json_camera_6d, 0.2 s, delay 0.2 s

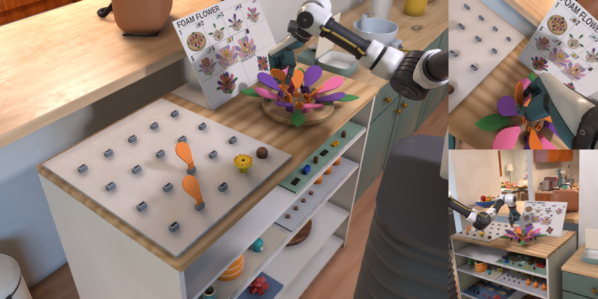R 173 -206 1344, 11 92 39, -81 -14 57, 4, tips 15 33 124, 16 58 125, 7 45 63, -10 42 56, -22 42 51. Base. Camera 774, -2 -81 -59
{"arm": {"position": [0.173, -0.206, 1.344], "rotation": [-0.575, 0.375, -0.728, -0.811, -0.144, 0.567], "gripper": 0.004, "thumb": [0.015, 0.033, 0.124], "index": [0.016, 0.058, 0.125], "middle": [0.007, 0.045, 0.063], "ring": [-0.010, 0.042, 0.056], "little": [-0.022, 0.042, 0.051]}, "base": [0.000, 0.000, 0.000]}

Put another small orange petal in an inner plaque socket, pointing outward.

{"arm": {"position": [0.202, -0.216, 1.356], "rotation": [-0.318, 0.520, -0.793, -0.942, -0.078, 0.326], "gripper": 0.000, "thumb": [0.017, 0.050, 0.117], "index": [0.019, 0.041, 0.118], "middle": [0.007, 0.045, 0.063], "ring": [-0.011, 0.043, 0.056], "little": [-0.021, 0.042, 0.051]}, "base": [0.000, 0.000, 0.000]}
